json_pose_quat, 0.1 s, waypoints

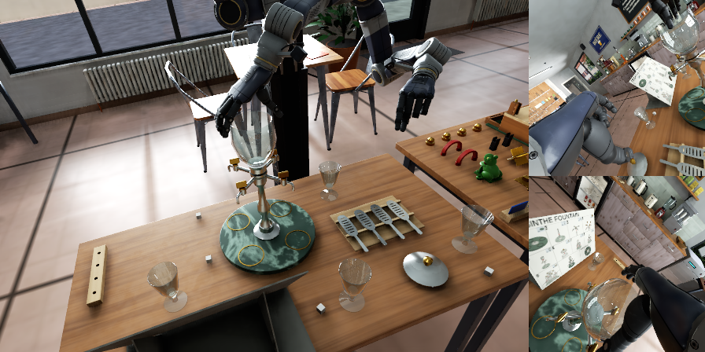R 434 -278 396, 0 1 -100, 19 -98 -1, 96, tips 15 -28 114, 21 122 115, 4 122 115, -13 122 112, -29 118 91. L 501 97 331, 32 -38 -87, -56 66 -50, 48, tips 15 -4 124, 15 -89 125, 6 -43 74, -10 -40 66, -21 -39 59. Base. Camera 1110 -420 765, -78 18 -61, 30 95 -10
{"right": {"position": [0.434, -0.278, 0.396], "rotation": [0.003, -0.995, -0.096, 0.000], "gripper": 0.096, "thumb": [0.015, -0.028, 0.114], "index": [0.021, 0.122, 0.115], "middle": [0.004, 0.122, 0.115], "ring": [-0.013, 0.122, 0.112], "little": [-0.029, 0.118, 0.091]}, "left": {"position": [0.501, 0.097, 0.331], "rotation": [0.088, -0.331, 0.907, -0.244], "gripper": 0.048, "thumb": [0.015, -0.004, 0.124], "index": [0.015, -0.089, 0.125], "middle": [0.006, -0.043, 0.074], "ring": [-0.010, -0.040, 0.066], "little": [-0.021, -0.039, 0.059]}, "base": [0.000, 0.000, 0.000]}

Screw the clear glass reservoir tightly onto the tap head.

{"right": {"position": [0.433, -0.276, 0.396], "rotation": [0.002, -0.970, -0.242, 0.001], "little": [-0.029, 0.119, 0.090]}, "left": {"rotation": [0.089, -0.330, 0.907, -0.244], "gripper": 0.047, "index": [0.014, -0.090, 0.125], "ring": [-0.010, -0.040, 0.065]}, "base": [0.001, 0.000, 0.000]}
